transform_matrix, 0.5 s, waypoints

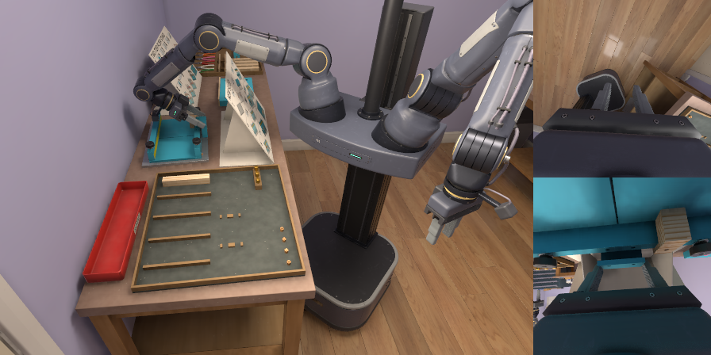R 300 -516 87, -59 52 -61, -66 -75 0, 71. L 378 370 141, 0 0 -100, 91 -42 0, 39. Base. Camera 1025 400 713, -61 -50 -62, -64 77 0
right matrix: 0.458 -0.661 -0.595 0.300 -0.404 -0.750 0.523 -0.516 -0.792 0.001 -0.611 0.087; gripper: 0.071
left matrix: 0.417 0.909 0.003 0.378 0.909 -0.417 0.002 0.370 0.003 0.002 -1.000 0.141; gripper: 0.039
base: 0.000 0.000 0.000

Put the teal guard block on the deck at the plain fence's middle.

right matrix: 0.451 -0.664 -0.597 0.302 -0.399 -0.748 0.530 -0.520 -0.798 -0.001 -0.602 0.077; gripper: 0.063
left matrix: 0.415 0.910 0.003 0.378 0.910 -0.415 0.001 0.370 0.002 0.002 -1.000 0.141
base: 0.000 0.000 0.001
